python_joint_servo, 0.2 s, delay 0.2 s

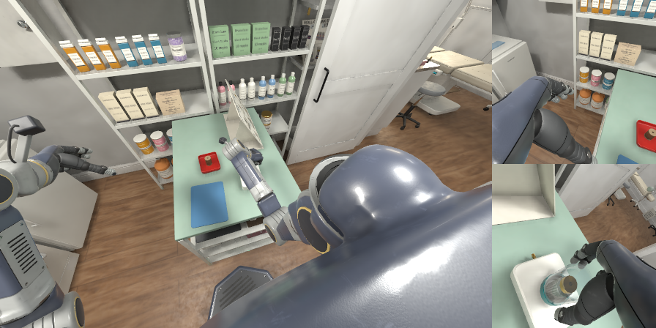R joints 14 20 -10 83 -32 -92 71, 484 -360 114, -1 1 -100, 18 -98 -1, 73, tips 15 3 125, 24 91 125, 6 92 125, -10 41 61, -22 40 55. L joints 21 48 -30 108 26 -95 59, 559 114 411, 24 -54 -81, -94 -35 -4, 96, tips 15 12 123, 21 -106 124, 4 -106 125, -13 -107 122, -28 -104 102. Torso joints 765. Base. Head -36 52. Camera 95 -45 759, 50 -37 -79, -59 -81 0
right.servo_j([0.253, 0.347, -0.180, 1.455, -0.553, -1.609, 1.237])
right.gripper.move(0.073)
right.move_thumb(0.015, 0.003, 0.125)
right.move_index(0.024, 0.091, 0.125)
right.move_middle(0.006, 0.092, 0.125)
right.move_ring(-0.010, 0.041, 0.061)
right.move_little(-0.022, 0.040, 0.055)
left.servo_j([0.371, 0.839, -0.517, 1.886, 0.452, -1.659, 1.025])
left.gripper.move(0.096)
left.move_thumb(0.015, 0.012, 0.123)
left.move_index(0.021, -0.106, 0.124)
left.move_middle(0.004, -0.106, 0.125)
left.move_ring(-0.013, -0.107, 0.122)
left.move_little(-0.028, -0.104, 0.102)
torso.move(0.765)
base.move(0.000, 0.000, 0.000)
head.move(-0.634, 0.902)

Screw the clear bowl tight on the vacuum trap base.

right.servo_j([0.474, 0.174, -0.157, 1.657, -0.122, -1.206, 0.251])
right.move_middle(0.006, 0.091, 0.125)
right.move_ring(-0.010, 0.041, 0.063)
right.move_little(-0.022, 0.040, 0.057)
left.servo_j([0.370, 0.839, -0.518, 1.883, 0.451, -1.657, 1.024])
head.move(-0.634, 0.900)
